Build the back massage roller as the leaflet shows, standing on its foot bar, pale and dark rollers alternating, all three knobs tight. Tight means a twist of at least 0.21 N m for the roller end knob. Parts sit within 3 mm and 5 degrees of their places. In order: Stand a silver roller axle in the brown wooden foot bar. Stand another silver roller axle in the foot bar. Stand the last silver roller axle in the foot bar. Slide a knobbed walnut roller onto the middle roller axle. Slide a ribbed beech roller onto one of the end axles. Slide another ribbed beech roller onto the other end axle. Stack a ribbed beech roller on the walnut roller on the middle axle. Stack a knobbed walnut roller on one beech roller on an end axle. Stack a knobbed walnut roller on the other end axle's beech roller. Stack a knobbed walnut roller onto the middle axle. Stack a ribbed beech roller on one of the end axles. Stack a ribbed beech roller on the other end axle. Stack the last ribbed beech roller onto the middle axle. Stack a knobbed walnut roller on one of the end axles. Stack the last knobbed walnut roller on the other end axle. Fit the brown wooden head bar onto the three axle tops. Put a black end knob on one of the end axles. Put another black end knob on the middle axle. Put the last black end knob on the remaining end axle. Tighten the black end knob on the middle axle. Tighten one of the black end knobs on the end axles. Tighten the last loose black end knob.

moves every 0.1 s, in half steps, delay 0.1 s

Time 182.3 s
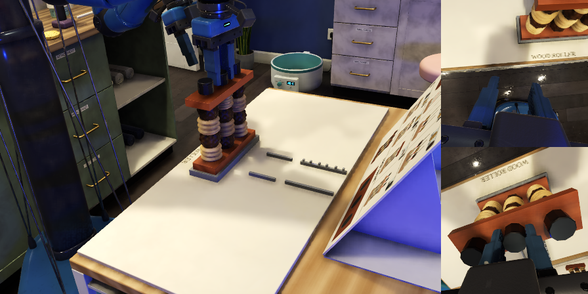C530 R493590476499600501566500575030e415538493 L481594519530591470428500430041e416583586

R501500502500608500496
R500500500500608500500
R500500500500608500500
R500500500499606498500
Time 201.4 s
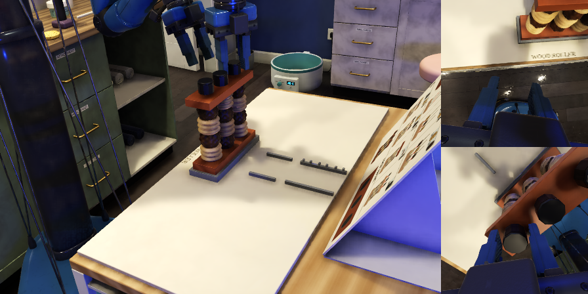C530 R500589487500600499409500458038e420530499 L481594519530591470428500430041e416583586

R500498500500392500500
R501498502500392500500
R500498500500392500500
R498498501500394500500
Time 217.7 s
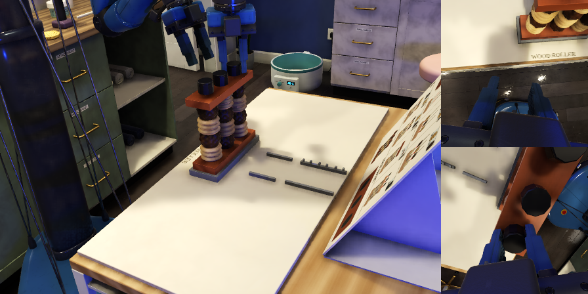C530 R500590487499600500400499505030e421530499 L481594519530591470428500430041e416583586

R500500500500608500500
R500500500500606500500
R500500500500608500508
R500500500499608498500
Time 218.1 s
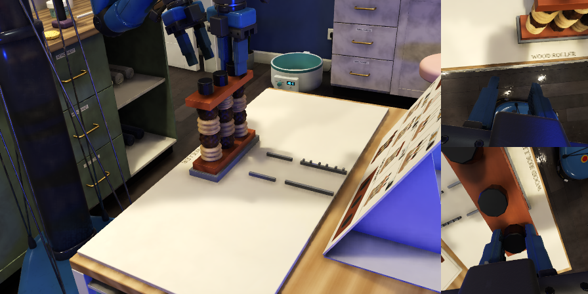C530 R499590487499600500436499577030e421529499 L481594519530591470428500430041e416583586

R500498500499600498500
R498498501500562500500
hold
R500500500
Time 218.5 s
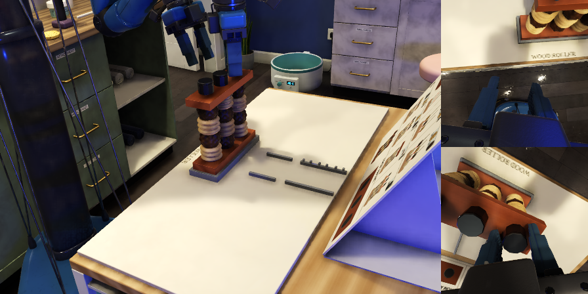C530 R499590488499600501490499599038e420530499 L481594519530591470428500430041e416583586

hold
hold
hold
R500498500500454500500
R500498500500408500500
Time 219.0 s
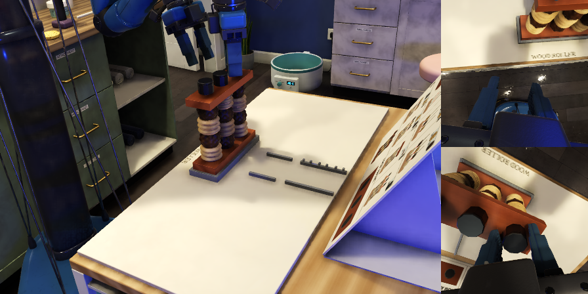C530 R499590488499600501490499599038e421530499 L481594519530591470428500430041e416583586

R500500500500394500500
R500500500500394500500
R500500500500392500500
R500500500500392500500
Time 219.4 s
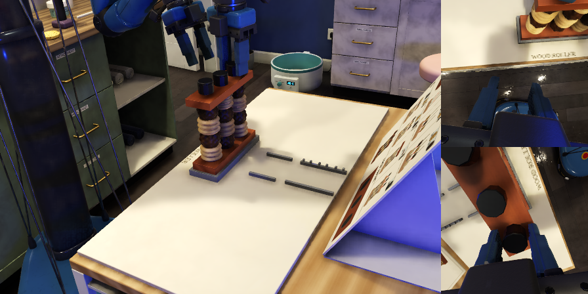C530 R499590487499600500424499565038e421530499 L481594519530591470428500430041e416583586

R500500500500392500500
R500498500500392500500
R498498501500394500500
R498500501500394500500
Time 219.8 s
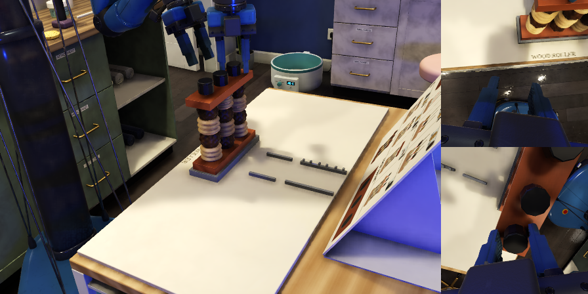C530 R500590487499600499401499488038e421530499 L481594519530591470428500430041e416583586

R500500500500392500500
R499500498501392502500
R499500498501392502500
R500500500500392500500
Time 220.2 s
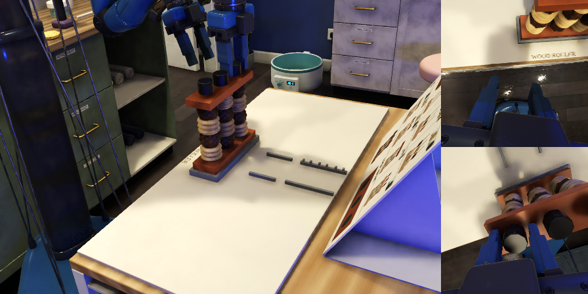C530 R500590487500600499442499419038e421530499 L481594519530591470428500430041e416583586

R500500500500392500500
R500500500500394500500
R502500499502394499500
R502500499500394500500
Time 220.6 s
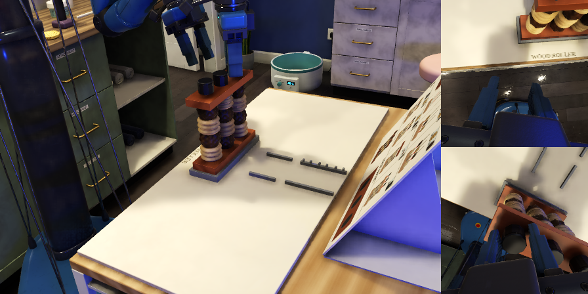C530 R500590487500600500521500402038e421529499 L481594519530591470428500430041e416583586

R500500500500392500500
R500500503500392500500
R500498500500394500500
R500498500500392500490
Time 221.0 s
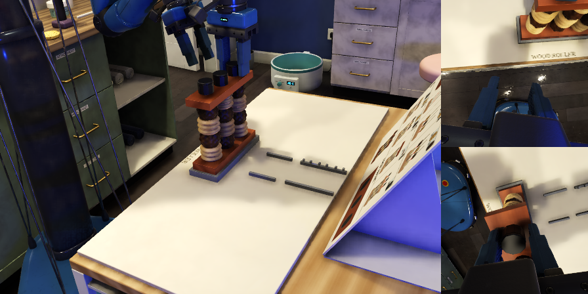C530 R500590487500600500586500449038e421529499 L481594519530591470428500430041e416583586

R500498500500392500500
R500500500500408500500
R500500500500484500500
R500498500500564500500
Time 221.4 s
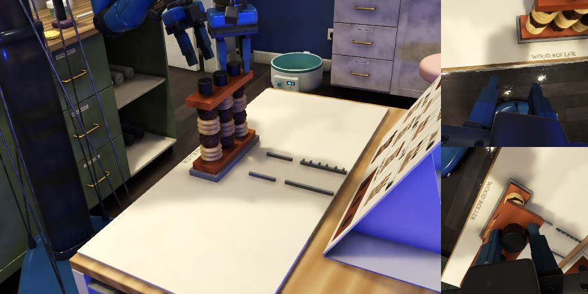C530 R500590488500600501597500524031e421529499 L481594519530591470428500430041e416583586

R498498501500600500500
R500498503499606498500
R501498502499606498500
R501498502500606500500
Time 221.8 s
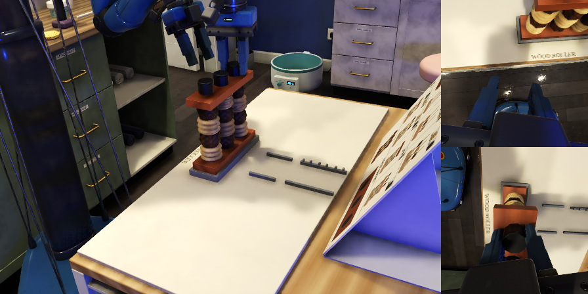C530 R500590488500600500593500463030e421529499 L481594519529591470428500430041e416583586

R500498500500606500500
R500498500500606500500
R502498499499606498500
R502498499499606498500
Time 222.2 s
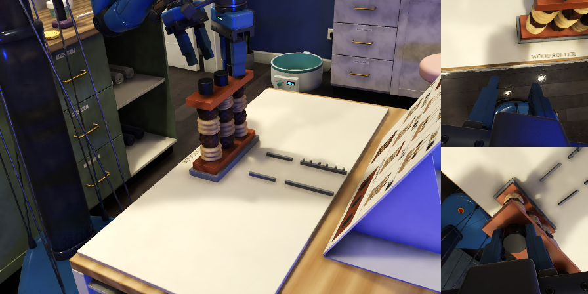C530 R500590487500600500546500411030e421529499 L481594519530591470428500430041e416583586

R502498499500606500500
R500498497500606500500
R500498497499606498500
R500498500499606498500
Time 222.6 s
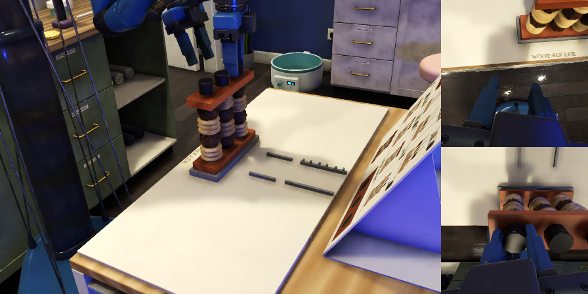C530 R500590487500600500466499406030e421528498 L481594519530591470428500430041e416583586

R500498500500606500500
R500498500500606500500
R500498500499606498500
R500498500499606498500
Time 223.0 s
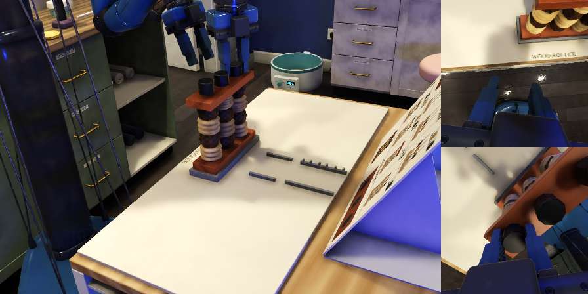C530 R500590487499600499405499469030e421528499 L481594519530591470428500430041e416583586

R500498500500606500500
R500498500500606500500
R500498500499606498500
R500500500499602498492
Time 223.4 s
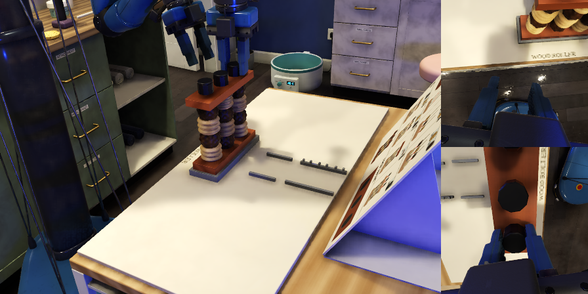C530 R500590487499600500412499548031e421528499 L481594519530591470428500430041e416583586

R500500500500572500500
R500500500500542500500
R501500502500530500500
R501500502500528500500
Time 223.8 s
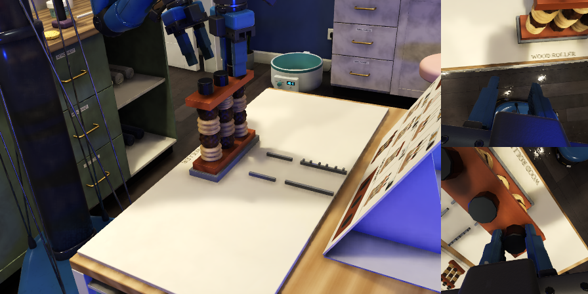C530 R500590487499600500448499586030e421528499 L481594519530591470428500430041e416583586

R501500502500526500500
R500500500500526500500
R499498498500528500500
R499498498500528500500
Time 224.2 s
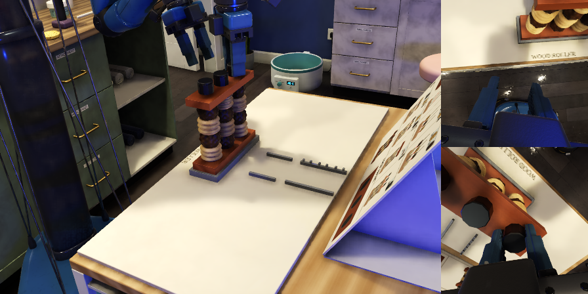C530 R500590488499600500468499595030e422528499 L481594519530591470428500430041e416583586

R499498498500528500500
R500498500499526498504
R500498500499518498500
hold
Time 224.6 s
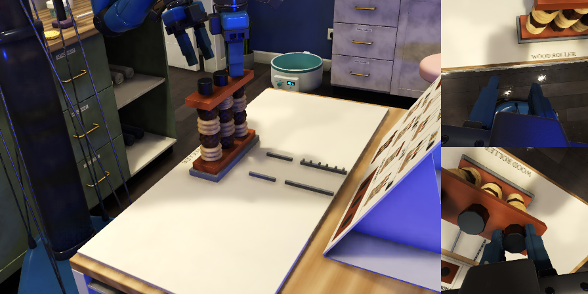C530 R500590487499600500486499599030e421529499 L481594519530591470428500430041e416583586

hold
hold
hold
hold
R500498500500502500515
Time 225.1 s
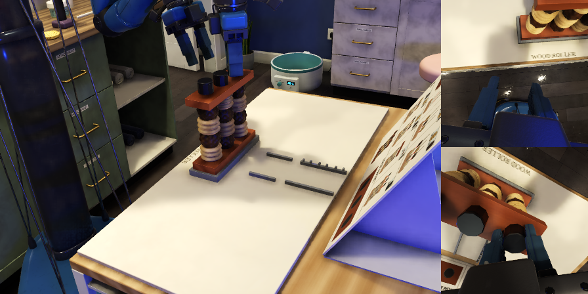C530 R500590487499600500489500599030e421529499 L481594519530591470428500430041e416583586

R500498500500502500512
hold
hold
R498496501
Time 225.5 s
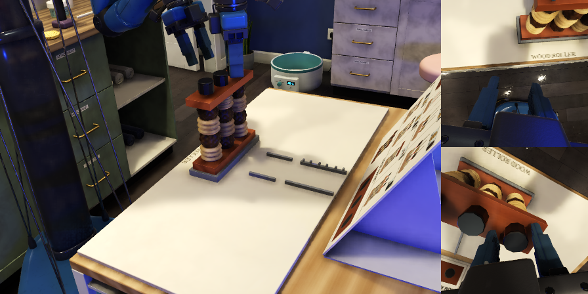C530 R500590487499600500490500599045e421529499 L481594519530591470428500430041e416583586

R498486501
R497476500
R498468497500498500500
R492470489500492500500
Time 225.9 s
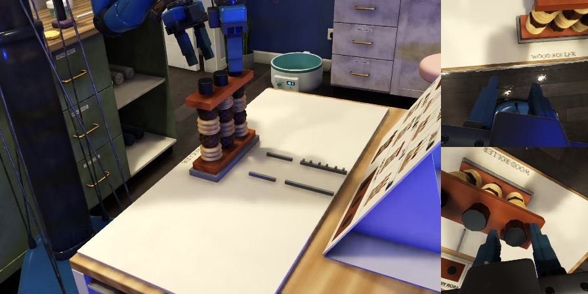C530 R500587487499600500490500599042e421530499 L481594519529591470428500430041e416583586

R484478474500484500500
R475488461500476500500
R470492450500470500500 L499498498
R466498446501466502500
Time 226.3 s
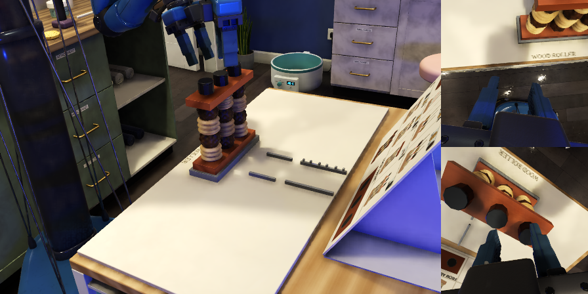C530 R496582481500600500475500597042e418534496 L481594520529591470428500430041e416583586

R466498446501464502500
R467498450500466500500
R469500456498468501500
R476500463498474501500
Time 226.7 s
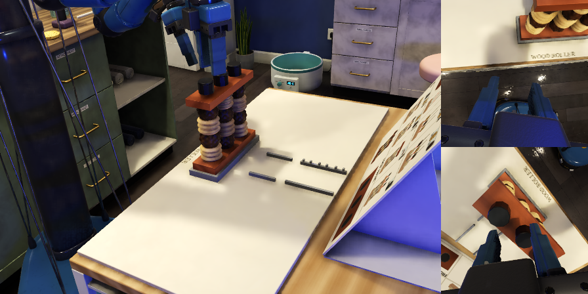C530 R488582469500600500450500587042e414540490 L481594519530591470428500430041e416583586

R483500473500482500500
R489500481500490500500
hold
hold
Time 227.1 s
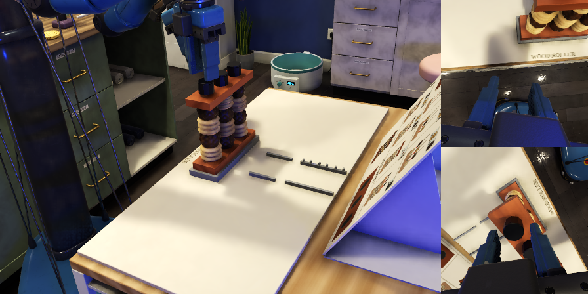C530 R485582464499600500440500580042e411542487 L481594519530591470428500430041e416583586

hold
hold
R500502500
R502508499
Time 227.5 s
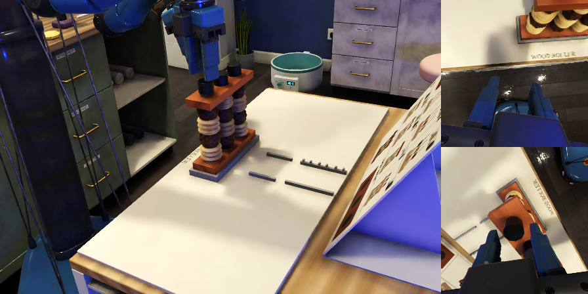C530 R485582464499600500440500580042e411542487 L481594519530591470428500430041e416583586

R504520499
R504528499
R500528500
R500520500500492500496
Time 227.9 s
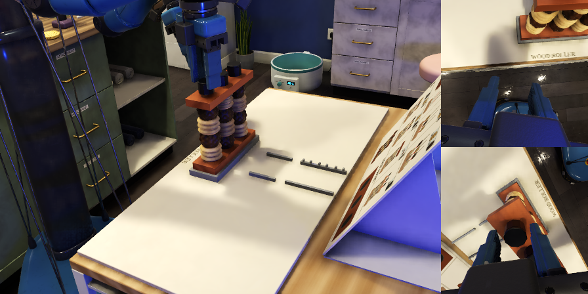C530 R486587463499600500440500580042e411542487 L481594519530591470428500430041e416583586

R500510500500456500500
R500502500500418500500
R500500500500402500500
R500500500500398500500
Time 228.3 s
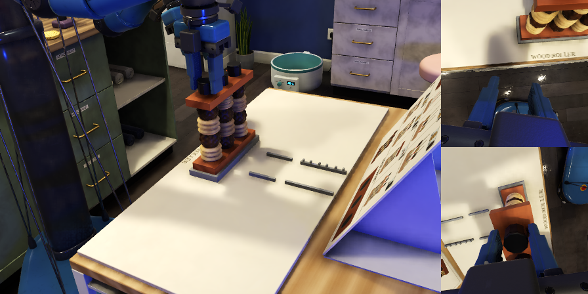C530 R486589463499600499412499548038e411543487 L481594519530591470428500430041e416583586

R499500498500398500500
R499500498500398500500
R500500500500398500500
R500498500500400500500
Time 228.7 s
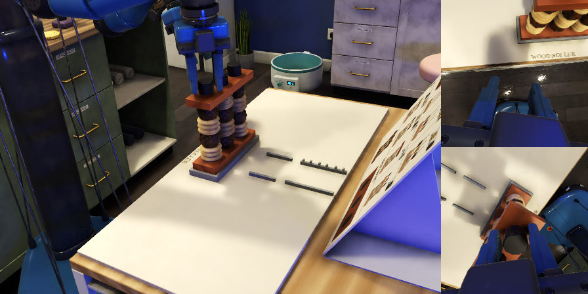C530 R486589463500600499402499481038e411543487 L481594519530591470428500430041e416583586

R498498501501400502500
R498498501501398502500
R500500500500398500500
R499500498500398500500
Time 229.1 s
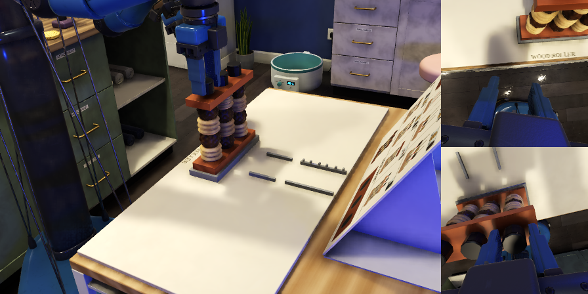C530 R486589463500600499451499413038e411543487 L481594519530591470428500430041e416583586

R499500498500398500500
R500500500500398500500
R498500501500398500500
R498500501500400500500
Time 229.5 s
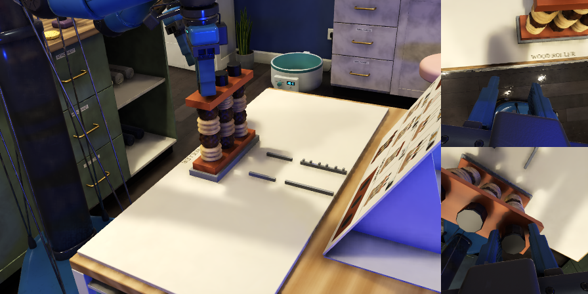C530 R486589463500600500528500404038e411543487 L481594519530591470428500430041e416583586

R500500500500400500500
R500500500500398500500
R498498501500398500500
R500498503500398500500
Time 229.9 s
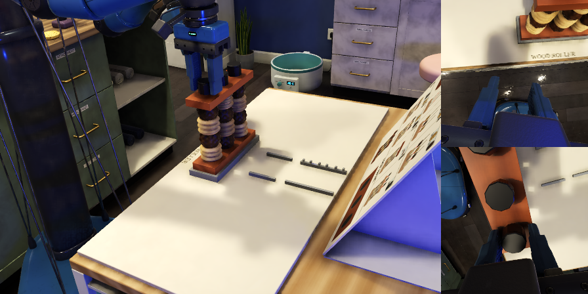C530 R486589463500600500587500451038e410543487 L481594519530591470428500430041e416583586

R501498502500398500500
R500500500500398500500
R500500500500398500500
R501500502500398500489
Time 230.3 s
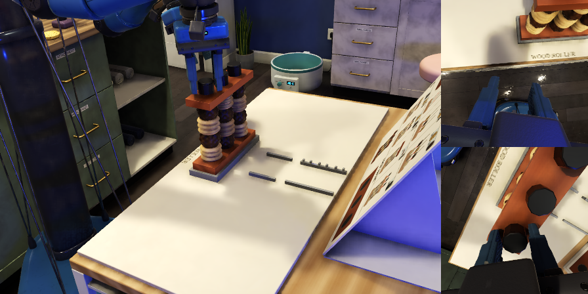C530 R486589464500600501596500527038e411543488 L481594519530591470428500430041e416583586

R500500500500400500500
R499500498500414500500
R499500498500488500500
R500500500500566500500
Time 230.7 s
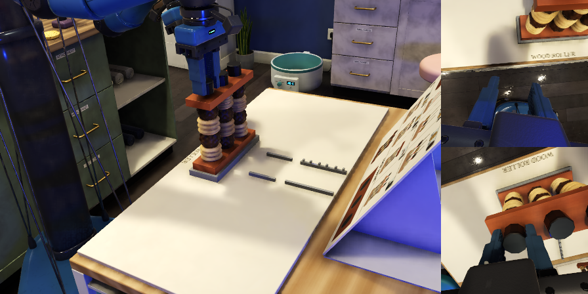C530 R486589464500600500561500579031e411543487 L481594519530591470428500430041e416583586

R500500500500602500500
R500498500500608500500
R501498502500608500500
R501498502500608500500
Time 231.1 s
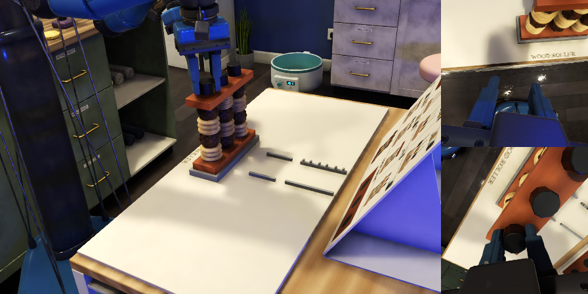C530 R486589464500600501599500516030e411543487 L481594519530591470428500430041e416583586

R501498502499608498500
R501498502499608498500
R502498499499608498500
R502498499499608498500
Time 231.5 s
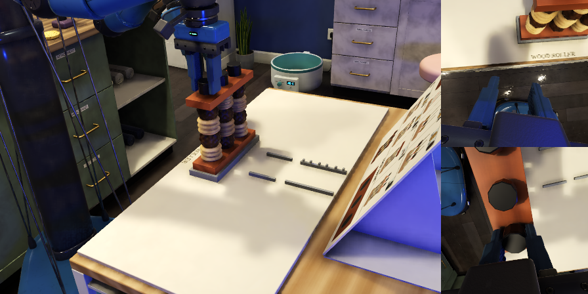C530 R486589464500600500578500438030e411543488 L481594519530591470428500430041e416583586

R502500499499606498500
R500500500499606498500
R500500500499608498500
R502500499499608498500
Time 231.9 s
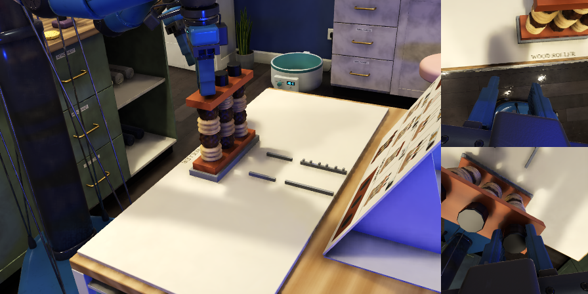C530 R486589463500600500508500400030e411543487 L481594519530591470428500430041e416583586

R502500499499608498500
R499498498499608498500
R499498498500608500500
R500498500500608500500
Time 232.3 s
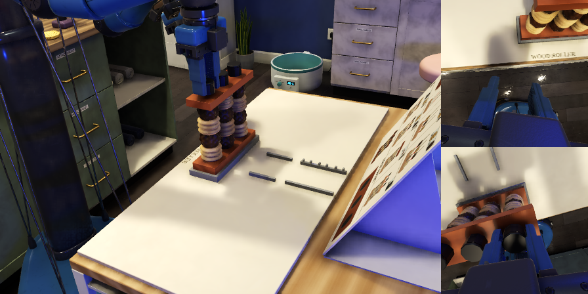C530 R486589463500600499432499427030e411543488 L481594519530591470428500430041e416583586

R500498500499608498500
R500498500499608498500
R500498500499608498500
R500500500499608498500
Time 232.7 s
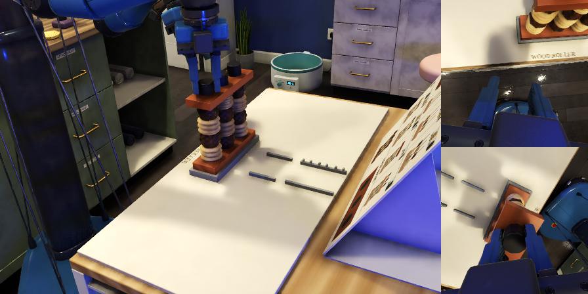C530 R486589463499600499400499502030e411543488 L481594519530591470428500430041e416583586

R499500498500606497500
R499500498500606497500
R499500498500608500500
R500498500500608500514
